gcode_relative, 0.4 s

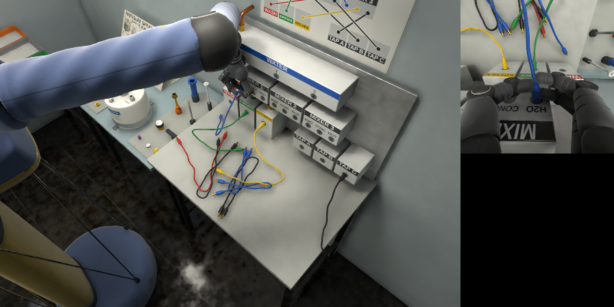R 896 -178 1016, 11 1 -99, -7 100 0, 4, tips 0 -17 158, 15 5 160, -15 15 159. Base. Camera 255 -969 1961, 35 49 -80, 76 -64 -6

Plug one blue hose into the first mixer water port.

G91 G1 X-0.2 Y0.1 Z0.2 A0.1 B0.1 C-0.1 S13.5
M100 (thumb) 0.0 -17.5 8.1
M100 (index) 0.0 22.4 6.0
M100 (middle) 0.0 14.9 4.7
